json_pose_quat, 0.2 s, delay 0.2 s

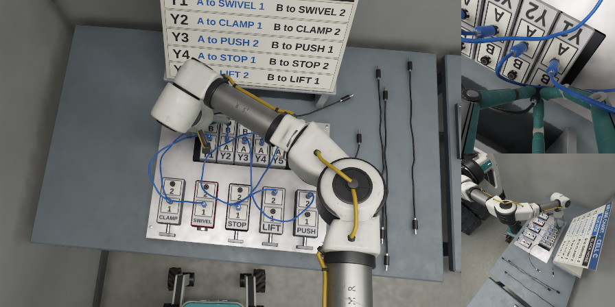R 655 -1 73, 26 -17 -95, 15 98 -13, 6, tips 0 -10 198, 6 5 198, -8 5 198. Base. Camera 310 -67 1083, 24 1 -97, 2 -100 -1
{"arm": {"position": [0.655, -0.001, 0.073], "rotation": [0.135, 0.068, 0.986, -0.076], "gripper": 0.006, "thumb": [0.000, -0.010, 0.198], "index": [0.006, 0.005, 0.198], "middle": [-0.008, 0.005, 0.198]}, "base": [0.000, 0.000, 0.000]}

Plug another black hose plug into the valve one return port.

{"arm": {"position": [0.656, -0.001, 0.075], "rotation": [0.136, 0.069, 0.985, -0.076], "gripper": 0.016, "thumb": [0.000, 0.007, 0.191], "index": [-0.015, -0.009, 0.187], "middle": [0.014, -0.008, 0.187]}}
